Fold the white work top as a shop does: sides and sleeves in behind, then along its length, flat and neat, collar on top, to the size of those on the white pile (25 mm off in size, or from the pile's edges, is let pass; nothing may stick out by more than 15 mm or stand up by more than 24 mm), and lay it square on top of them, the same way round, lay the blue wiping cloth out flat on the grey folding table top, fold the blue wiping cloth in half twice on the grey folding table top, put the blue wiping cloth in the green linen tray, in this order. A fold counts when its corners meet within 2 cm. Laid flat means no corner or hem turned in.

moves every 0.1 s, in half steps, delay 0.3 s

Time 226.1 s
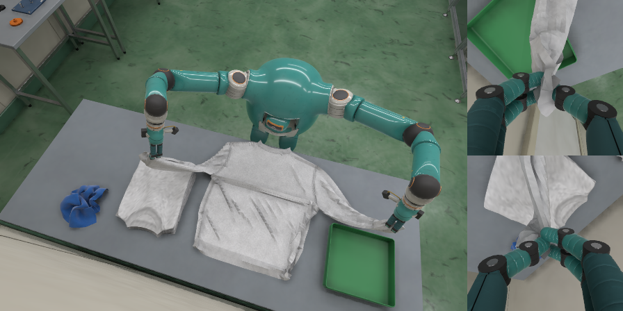C562 R423724368475594475540486409000t500497643i512503645m488507646e426708446 L641736302510597478577507563000t500507643i512494645m488490646e669707376

R535444488484492506500
R535444488484494506500
R537446490486494507500
R537446490486492507500
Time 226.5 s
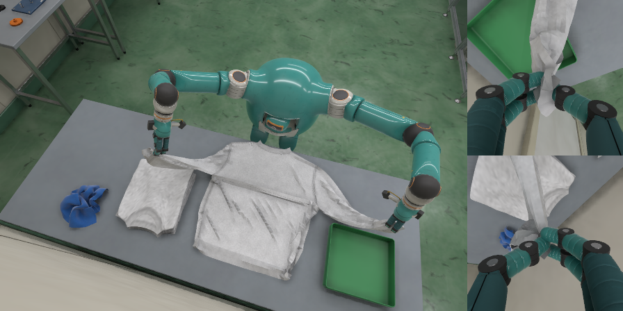C562 R431711365471589464545480413000t500497643i512503645m488507646e428705443 L641736302510597478577507563000t500507643i512494645m488490646e669707376

R535446491486492507500
R529456493487494506500e512482492
R519468497491496504500 Le500500500
R509484499495498503500
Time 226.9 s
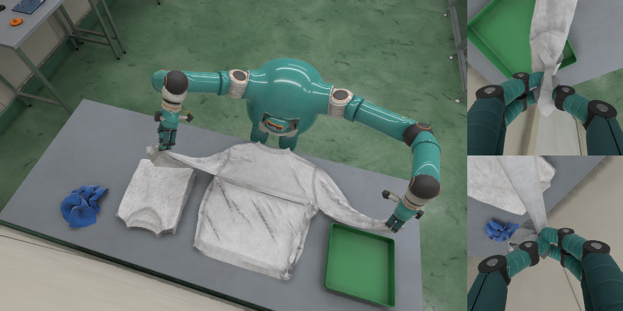C562 R438699362469583453550472418000t500497643i512503645m488507646e430702439 L641736302510597478577507563000t500507643i512494645m488490646e669707376

R504492499 L500494500498498501500m500510496
hold
hold
L500500500
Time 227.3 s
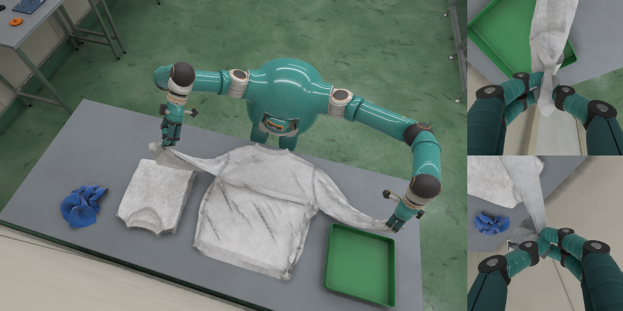C562 R442693362468579448553469421000t500497643i512503645m488507646e432698439 L641736302510597477577507563000t500507643i512494645m488491646e669707376

hold
hold
hold
hold
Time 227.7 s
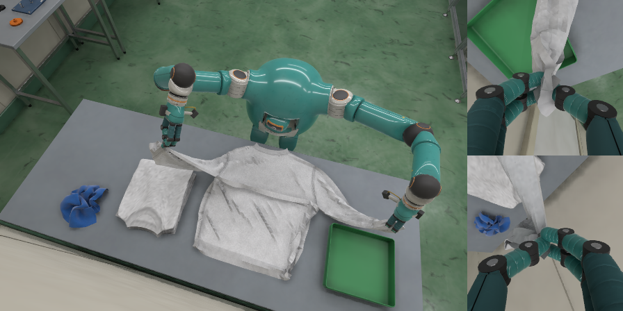C562 R442694361468579448553470421000t500497643i512503645m488507646e432699438 L641736302510597477577507564000t500507643i512494645m488491646e669707376

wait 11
R496508512504500499500 L504500507
R492520527506500498500 L510502515
R488532547511502498500 L516502523503502501500
R484540559513502498500 L520504530
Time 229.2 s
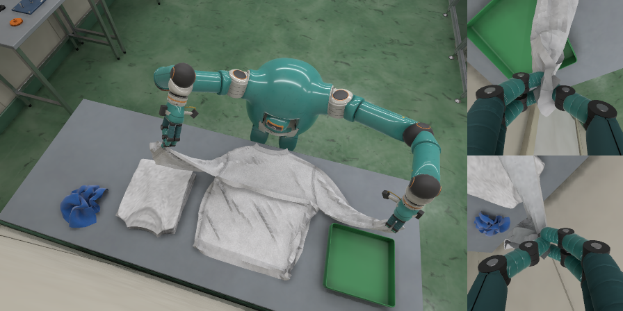C562 R442694362468579448553470421000t500497643i512503645m488507646e432699438 L641736302510597477577507564000t500507643i512494645m488491646e669707376

R482544563516500499500 L524504532
R483544564518500498500 L524504532503500501500
R485542563518500498500 L524504532504502502500
R483544560516500499500 L524506532
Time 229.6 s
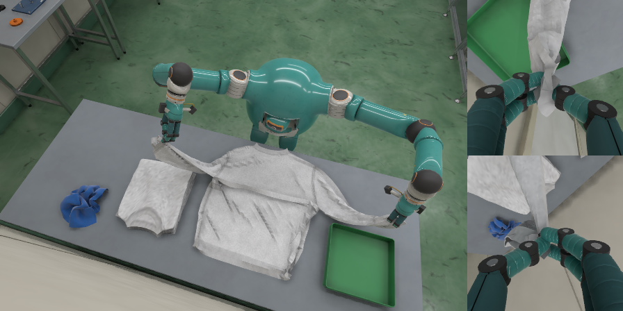C562 R439701372468583455552476418000t500497643i512503645m488507646e429701446 L645737308510597478577506563000t500507643i512494645m488491646e673707380

R481544561516502499500 L526508531
R481546561517502496500 L526510531503500501500
R480550557514506493500 L526516531504498502500
R479554555512510489500 L527522533507496503500
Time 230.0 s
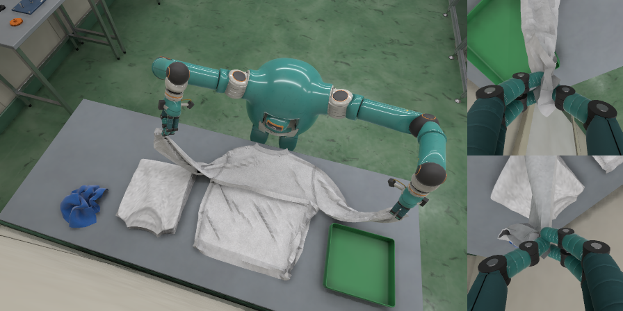C562 R435711386469588466552486416000t500497643i512503645m488507646e426703458 L650738315509598480578506563000t500507643i512494645m488491646e678707387

R477556552512512489500e508510562 L530528533506494501500
R476554550509512489500 L531532535506494501500
R476556550509514489500 L531534535506494501500
R474554551509514489500e514504556 L530530533506494501500
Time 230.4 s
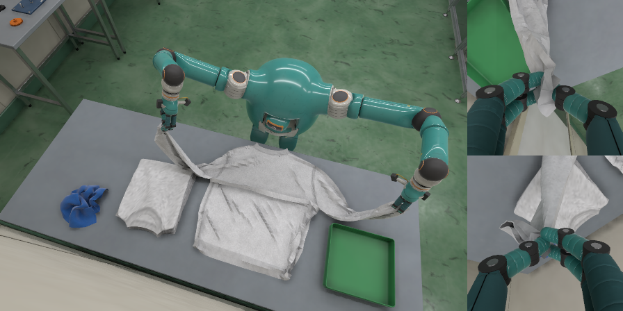C562 R431722398472593476547492412000t500497643i512503645m488507646e427704473 L655742322508598483576505564000t500507643i512494645m488491646e683707394

R476558550509512489500 L530534533506494501500
R476558547509512489500 L528534531506494501500
R475558548512512489500 L531534532506494501500
R474556547510512491500 L532532529506494501500
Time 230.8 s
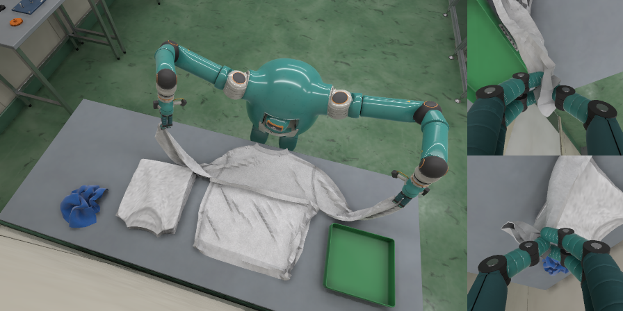C562 R425734409478596485537495407000t500497643i512503645m488507646e429706486 L662749329508599487573503568000t500507643i512494645m488491646e687708402

R473560542508514490500 L532538526506492501500
R472562538508516490500 L535544523506490501500e508504526
R469564533507518493500 L537548516506488501500
R466564528506518494500 L538548510506486501500
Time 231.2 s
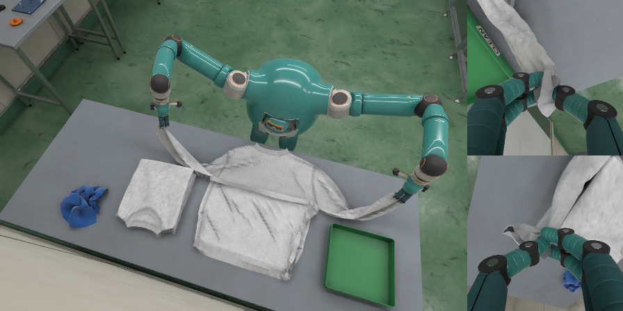C562 R420747420484599494528499404000t500497643i512503645m488507646e433706495 L668756336508599491570501571000t500507643i512494645m488491646e690707410

R464564525504518495500 L539550508506484501500
R461566524504518495500e498504501 L541554506506484501500
R461566521504518495500 L539556505506484501500
R462566516504518495500 L538556499504484499500
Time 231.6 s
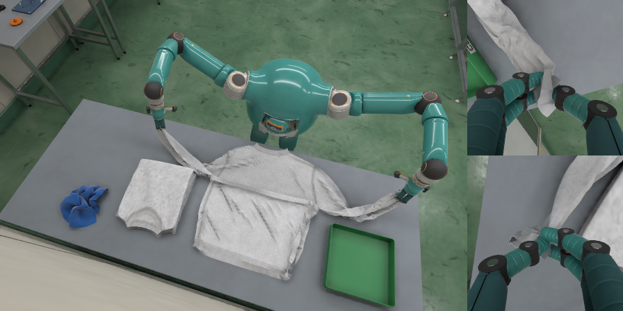C562 R413761427490600501516502401000t500497643i512503645m488507646e436705499 L676767340507600496563498578000t500507643i512494645m488491646e691707414

R461566510504518495500 L532556490504484499500
R460564501505516497500 L527556482504484499500
R458564492507514500500 L521556474505484497500
R457564483506514501500 L516556467504484495500
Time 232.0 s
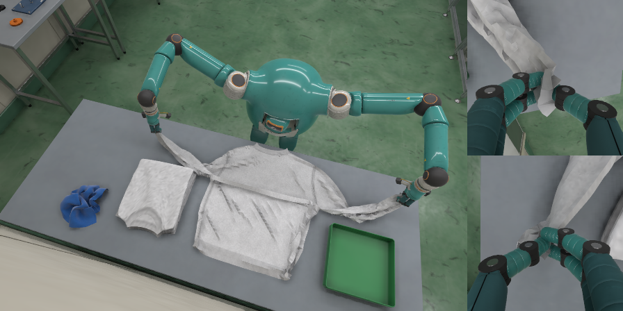C562 R405776431495600505502505400000t500497643i512503645m488507646e435705498 L685779340507600501553495584000t500507643i512494645m488491646e691708413

R458564477506514501500 L516556463504484495500
R460560476506514501500 L515554461505486497500
R466550482506510501500 L509544467505490497500
R474536486503506501500 L507530478502492496500
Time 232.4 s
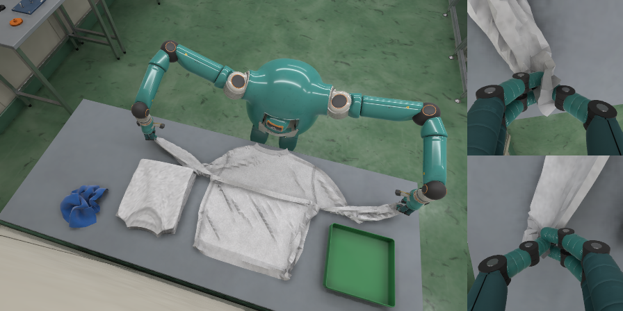C562 R396790429497599510491510401000t500497643i512503645m488507646e430707488 L689791334508599506543491590000t500507643i512494645m488491646e689711404

R487520495501504502500 L505514489
L503504498
hold
hold
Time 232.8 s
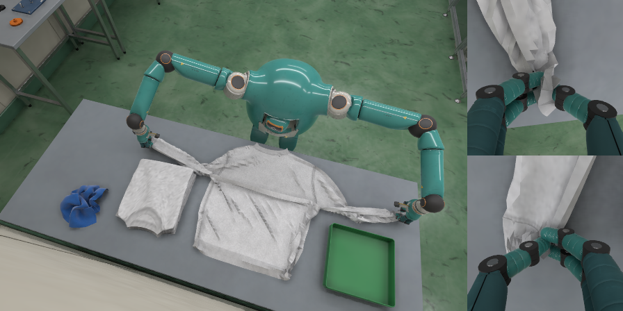C562 R389800425498599514484513402000t500497643i512503645m488507646e426710477 L691799328510599510535488593000t500507643i512494645m488491646e686717394

hold
R499502498496498498500 L501502497498502504500
R499502498493496497500t500504498i500496498m500493497 L502504496496506505500t500494498i500503499m500506498
R497502499492494498500t500491502i500509501m500505500 L504502495494508506500t500508501i500491501m500494500
R497498499492494498500i500508501m500504500 L502498496494508506500t500508502i500492502m500495501
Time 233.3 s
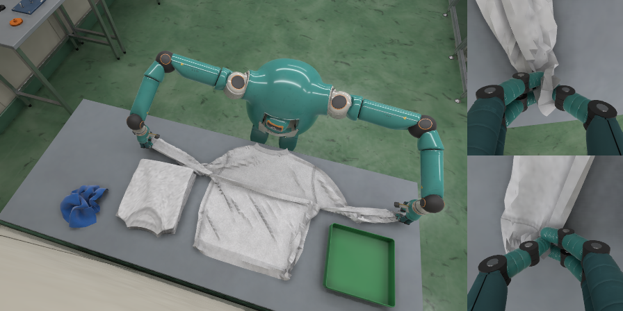C562 R389800425497599513484513402000t500497643i512503645m488507646e425711476 L692800328510599509536488593000t500507643i512494645m488491646e685718394

R498490501493494497500t500482503i500515502m500514501 L503490498496508505500t500517502i500483502m500486501
R498480501496492498500t500479501i500520501m500520500 L503480498499508503500t500521501i500480501m500480501
R501466502497482499500t500479500i500521500m500521500 L502466499499516503500t500518500i500482500
R503456501496470498500i500515500 L499458498498526504500t500510500
